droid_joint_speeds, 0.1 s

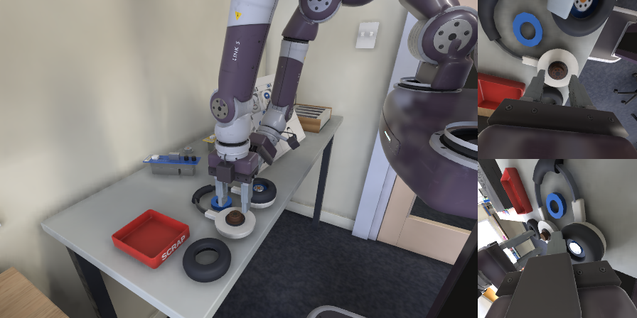R joints -5 39 56 76 100 44 -77, 432 -5 64, 17 70 -69, -17 -67 -72, 0. L joints -13 37 34 92 1 16 101, 418 104 74, 0 -1 -100, -100 2 0, 48. Torso joints 781. Base. Camera 224 519 412, 36 -82 -45, -92 -39 -1

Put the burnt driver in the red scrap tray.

[0.00, 0.00, 0.00, 0.00, 0.00, 0.00, 0.00, 1.00, 0.01, 0.00, 0.00, 0.00, 0.00, -0.01, -0.01, 0.49, 0.000, 0.000, 0.000, 0.00]
